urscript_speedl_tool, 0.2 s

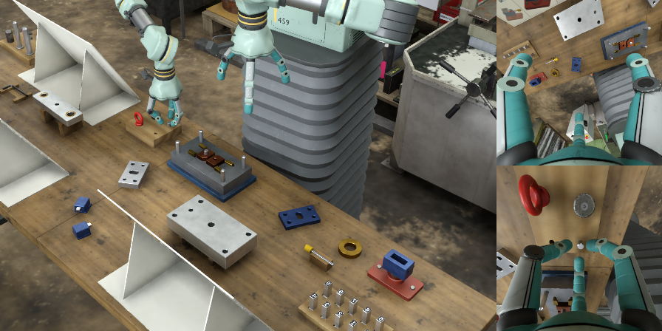R -229 1185 1682, 0 100 0, 95 0 31, 26, tips 0 -21 147, 18 10 146, -18 10 146. L 13 812 1277, 0 100 0, -82 0 57, 142, tips 0 82 147, 71 -41 147, -71 -41 147. Camera 1243, 0 63 78, 100 -1 0

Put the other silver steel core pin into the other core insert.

speedl(in_tool([0.006, 0.001, 0.004, 0.00, 0.00, 0.00]), a=5) # right
rq_move(217) # right
set_thumb([0.000, 0.013, -0.003]) # right
set_index([-0.013, -0.007, -0.002]) # right
set_middle([0.017, -0.008, -0.004]) # right
speedl(in_tool([0.000, 0.000, 0.000, 0.00, 0.00, 0.00]), a=5) # left
rq_move(0) # left
set_thumb([0.000, 0.000, 0.000]) # left
set_index([0.000, 0.000, 0.000]) # left
set_middle([0.000, 0.000, 0.000]) # left
